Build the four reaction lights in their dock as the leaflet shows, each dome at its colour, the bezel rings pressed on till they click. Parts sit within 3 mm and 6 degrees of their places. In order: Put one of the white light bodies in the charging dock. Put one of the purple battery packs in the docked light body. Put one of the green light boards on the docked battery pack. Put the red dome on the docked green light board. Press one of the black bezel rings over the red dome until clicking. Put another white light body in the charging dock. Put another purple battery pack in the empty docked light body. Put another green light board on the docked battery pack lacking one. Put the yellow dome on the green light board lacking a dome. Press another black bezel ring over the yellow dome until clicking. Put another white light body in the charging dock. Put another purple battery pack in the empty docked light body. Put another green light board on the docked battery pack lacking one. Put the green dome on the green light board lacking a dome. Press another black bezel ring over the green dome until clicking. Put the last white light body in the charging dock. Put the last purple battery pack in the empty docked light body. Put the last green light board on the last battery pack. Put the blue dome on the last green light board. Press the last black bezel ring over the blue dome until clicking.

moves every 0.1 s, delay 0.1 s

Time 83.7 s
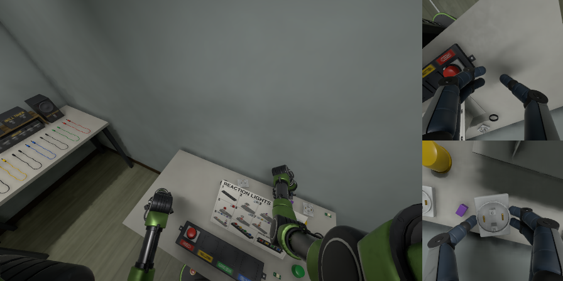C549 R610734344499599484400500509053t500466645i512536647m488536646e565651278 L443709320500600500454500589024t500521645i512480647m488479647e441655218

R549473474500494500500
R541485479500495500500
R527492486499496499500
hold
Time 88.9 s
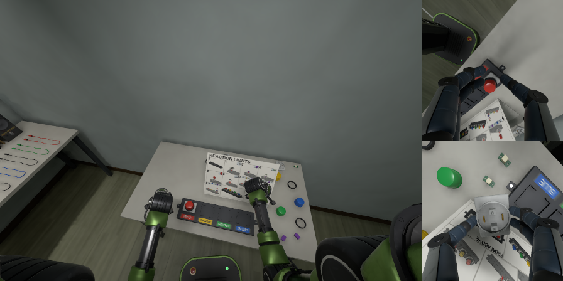C549 R567725332510598486418500443052t500466645i512536647m488536646e554657245 L443709320500600500454500589024t500521645i512480647m488479647e441655219

R409501491499474502500
R409502492499474502500
R409504493499474501500
R409506493499474501500
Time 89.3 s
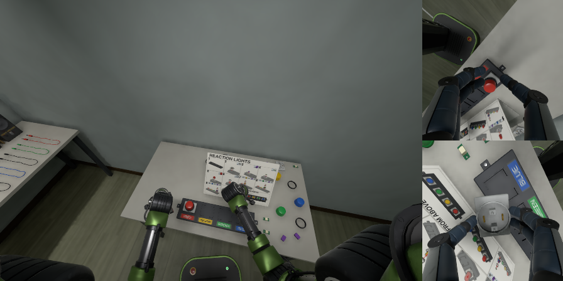C549 R542726330513598488435499424052t500466645i512536647m488536646e555657244 L443709320500600500454500589024t500521645i512480647m488479647e441655219

R409510492499474501500
R411514491500474502500
R419521492500476502500
R431527493500480501500
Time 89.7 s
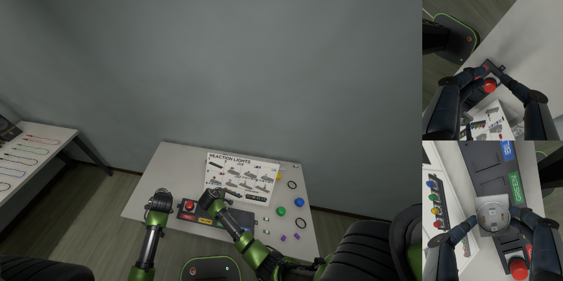C549 R510729327517598492463499407052t500466645i512536647m488536646e551657251 L443709320500600500454500589024t500521645i512480647m488479647e442655219

R451530496500486501500
R470530498500491501500
R486521500
R495512500
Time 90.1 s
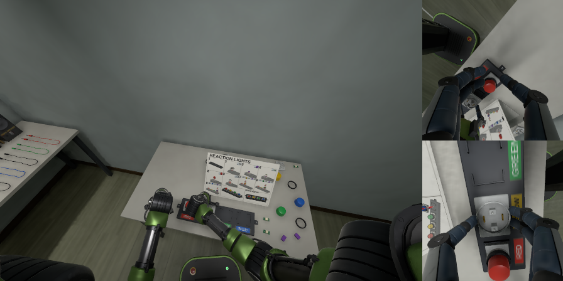C549 R495739326518598495478499403052t500466645i512535647m488536646e543656257 L443709320500600500454500589024t500521645i512480647m488479647e442655218

hold
hold
hold
hold
hold
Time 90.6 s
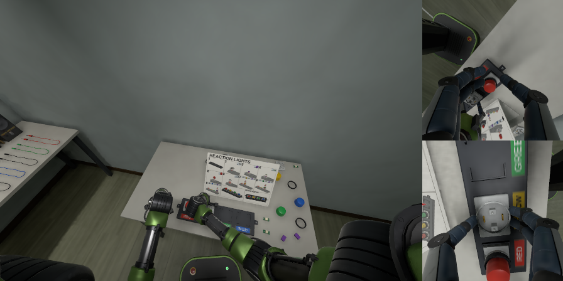C549 R494741327517598495479499402052t500466645i512535647m488536646e541656258 L443709320500600500454500589024t500521645i512480647m488479647e442655218

hold
R501499499
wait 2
R501507500499500500500
R500513501498501499500
R500512502
R500507501
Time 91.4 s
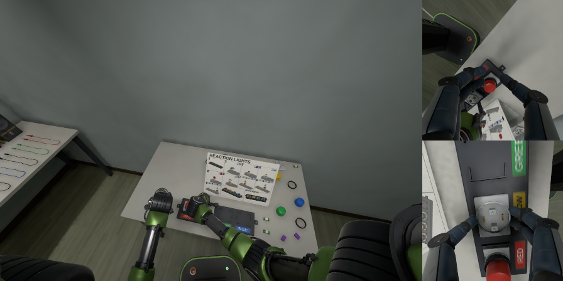C549 R494743327517598494479498402052t500466645i512535647m488536646e540655259 L443709320500600500454500589024t500521645i512480647m488479647e442655219

hold
hold
hold
R499501498
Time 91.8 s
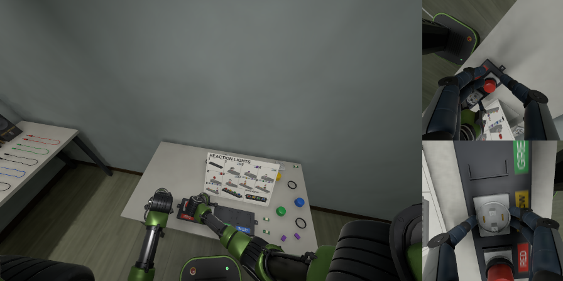C549 R494744327518598493478497403052t500466645i512536646m488536646e539655261 L443709320500600500454500589024t500521645i512480647m488479647e442655219

R497501498500499501500
R497501498
R498501498
hold
R499499499500500500500
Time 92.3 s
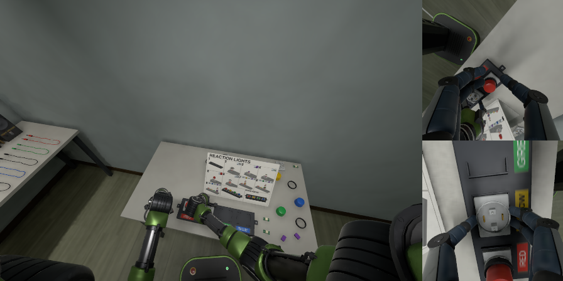C549 R493745327517598493479497402052t500466645i512535647m488536646e539655261 L443709320500600500454500589024t500521645i512480647m488479647e442655218

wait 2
R499500499t500507499i500493499m500494499
R499501499t500501500i500500501m500499500
Rt500499500i500502500m500502500
Rt500498500i500503500m500503500
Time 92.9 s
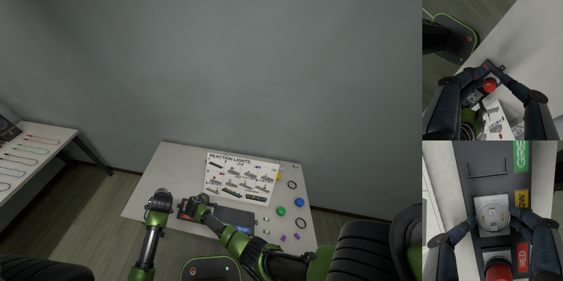C549 R493745327518598493478497402054t500465645i512536647m488536646e538655261 L443709320500600500454500589024t500521645i512480647m488479647e442655218

Rt500497500i500504499m500504500
R500498499t500494500i500504500m500505500
R504487498500502500500t500493501i500503500m500505501
R512475496500506500500t500497500i500499500m500501500
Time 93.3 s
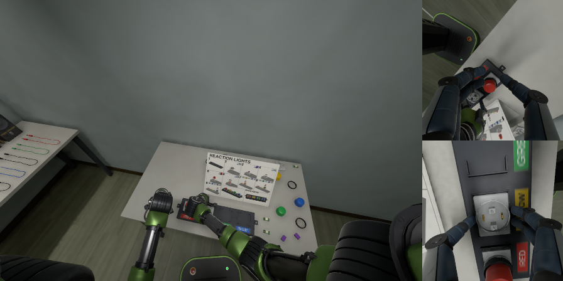C549 R493745327518598493478497402063t500460645i512540647m488541646e538655261 L443709320500600500454500589024t500521645i512480647m488479647e442655218

R533475491500517500500i500499500m500498500
R555481486500528500500t500504500i500497500m500496500
R571490482500536501500t500502500i500498500m500499500
R577495479501540502500t500506500i500495500m500496500
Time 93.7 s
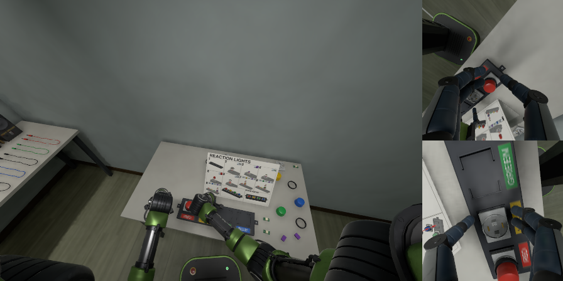C549 R504738324515598490460497409063t500460645i512539647m488540647e545656256 L443709320500600500454500589024t500521645i512480647m488479647e442655218

R579497478503541502500t500504500m500495500
R580498477504542502500t500505500i500495500m500495500
R581498477505542501500m500495500
R581499477505541501500t500503500m500498500
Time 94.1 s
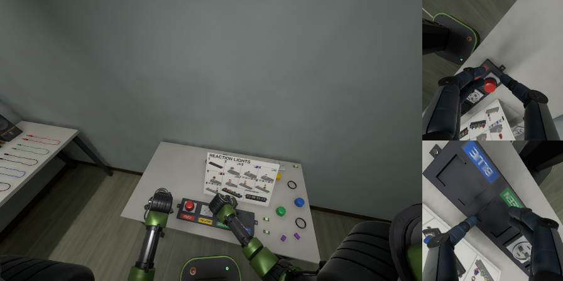C549 R525737319507599487427497431054t500464645i512535647m488536647e555657245 L443709320500600500454500589024t500521645i512480647m488479647e441655218

R580499478505541500500t500508499i500494499m500494499
R578499479505541500500t500504500i500496500m500495500
R578499478505542499500i500497500m500497500
R578500477506542498500t500506499i500494499m500494499
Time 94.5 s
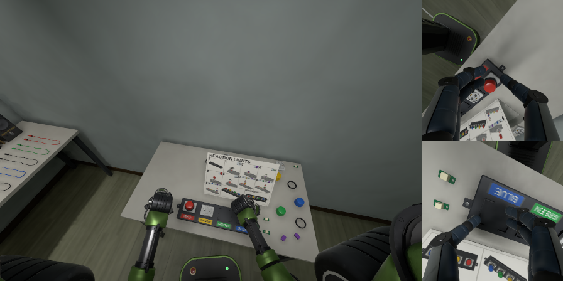C549 R554736312499600491403497476043t500470645i512530646m488530646e558656233 L443709320500600500454500589024t500521645i512480647m488479647e441655219

R579501477506542497500t500501500i500499500m500499500
R580501477505541497500t500499500
R581500477504541497500t500497501
R582500476503542497500t500498501
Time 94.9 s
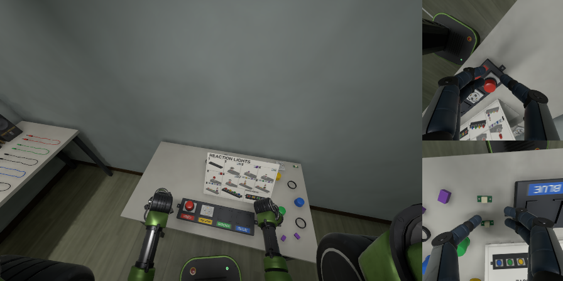C549 R579737305498600498403498522040t500472645i512528646m488529646e552655228 L443709320500600500454500589024t500521645i512480647m488479647e441655219

R582501476501543497500
R581502477500542498500
R577506479499540498500
R570511482499536498500
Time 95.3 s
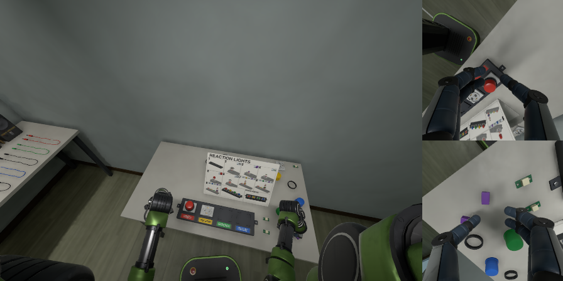C549 R605737298499600501423498564041t500470646i512528646m488529646e548656236 L443709320500600500454500589024t500521645i512480647m488479647e442655219

R551518487499526499500
R531523492499516499500
R514519495
hold
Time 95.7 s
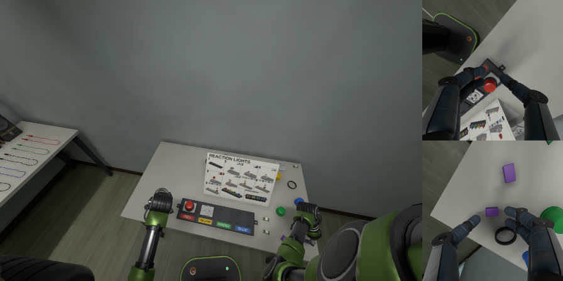C549 R620743294499600500444499583041t500470646i512528646m488529646e555657248 L442709320500600500454500589024t500521645i512480647m488479647e441655218

hold
hold
hold
hold
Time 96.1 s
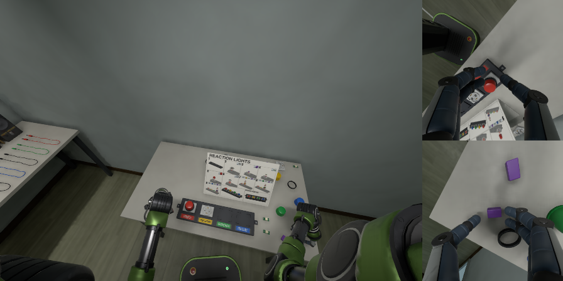C549 R621745294500600500445500584041t500470646i512528646m488529646e557657250 L443709320500600500454500589024t500521645i512480647m488479647e441655219

R499508501
R498515502500499499500
R498515502
hold
hold
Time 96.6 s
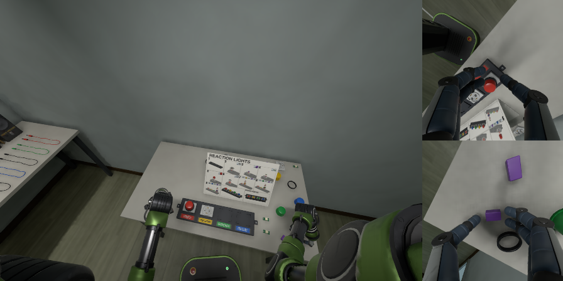C549 R620748294500600500444501583041t500470646i512528646m488529646e557657251 L442709320500600500454500589024t500521645i512480647m488479647e441655219

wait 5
R499499499
hold
hold
hold
R500501499
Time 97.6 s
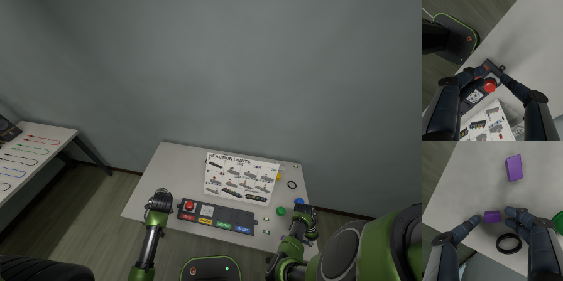C549 R620749294501600500444501583041t500470646i512528646m488529646e558657251 L443709320500600500454500589024t500521645i512480647m488479647e441655219

R500502499500500501500t500505500i500496500m500496500
R500502499t500511500i500490500m500489500
Rt500504499i500497500m500497500
Rt500503500i500498500m500498500
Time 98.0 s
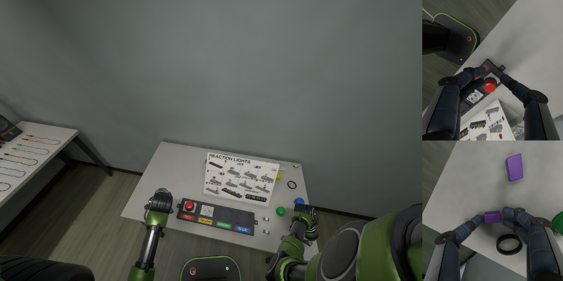C549 R620750295500600500444500583029t500477646i512523647m488523646e558657251 L443709320500600500454500589024t500521645i512480647m488479647e441655219

Rt500501500i500499500m500499500
Rt500507498i500495499m500495499
Rt500513496i500490498m500490498
Rt500515495i500489497m500489497
R499498499t500513496
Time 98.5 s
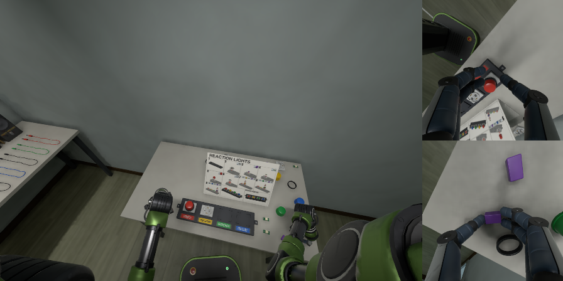C549 R620750294500600500444500583024t500480645i512521646m488521646e558657252 L443709320500600500454500589024t500521645i512480647m488479647e441655219

R496486501501498500500i500488496m500489496
R489473503501494500500
R470464507500484500500
R450463511500474500500t500513495m500489497
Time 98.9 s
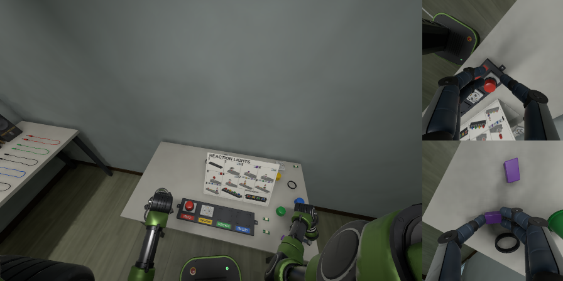C549 R620748295500600500443500582022t500481645i512521646m488520646e556657249 L442709320500600500454500589024t500521645i512480647m488479647e441655219

R434469515500465500500
R426476518500461500500
R423483519500459500500
R423488519501459501500
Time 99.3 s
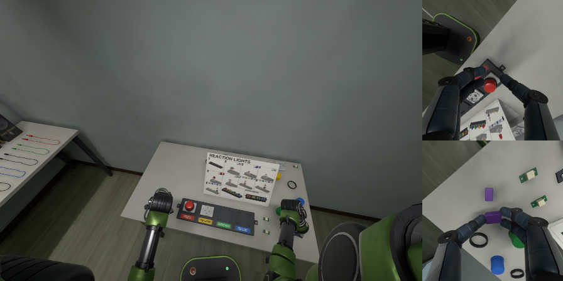C549 R602736300500600499419501559022t500481644i512520646m488520646e549657237 L443709320500600500454500589024t500521645i512480647m488479647e441655219

R422492518501458501500
R421494519501458501500
R420496519500458501500
R419498519500458501500
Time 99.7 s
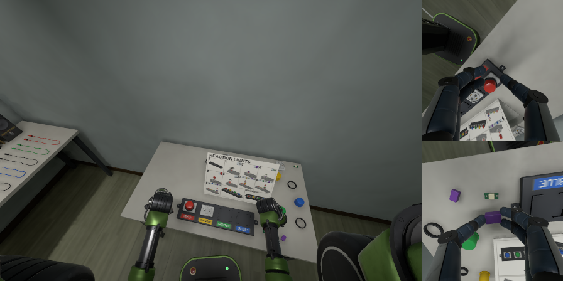C549 R577733306501600500401501517022t500481644i512520646m488520646e552655226 L443709320500600500454500589024t500521645i512480647m488479647e441655219

R420500518500458502500
R421501519500458502500
R422501519500459502500
R422500519500459501500
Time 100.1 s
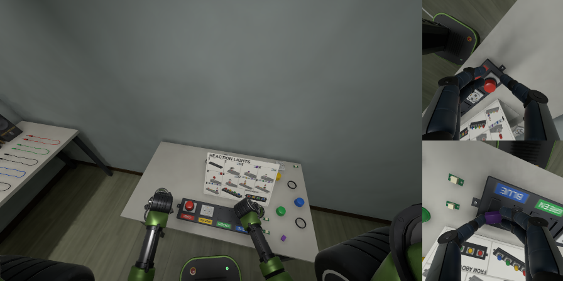C549 R551732312501600500404501471022t500481644i512520646m488520646e560655228 L443709320500600500454500589024t500521645i512480647m488479647e441655219

R422500518500458501500
R421500517500458501500
R420500517500458502500
R420500517500459502500
